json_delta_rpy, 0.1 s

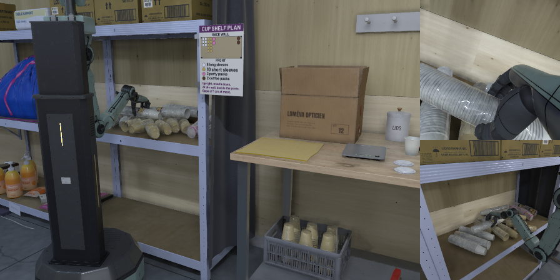R 613 -135 939, 43 16 -89, 85 -39 35, 61, tips 20 17 149, 27 97 150, 5 98 149, -16 98 145. Base. Camera -1814 -900 1326, 97 11 -23, 11 -99 -1

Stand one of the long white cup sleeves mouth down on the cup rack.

{"arm": {"position": {"x": 0.0, "y": 0.0, "z": 2.2}, "grip": 0.40}}
